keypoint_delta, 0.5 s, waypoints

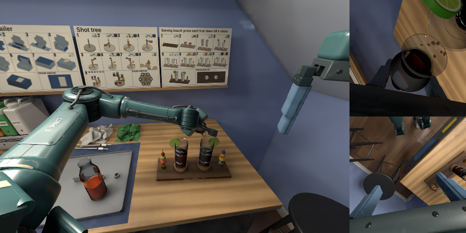R 225 107 143, 0 100 0, -90 0 44, 110. L 107 325 516, 31 58 76, -65 70 -28, 58. Base. Head 26 29. Camera 512, 0 48 88, 100 0 0

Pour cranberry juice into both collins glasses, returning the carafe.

R500500500 L501499495504480515491496502
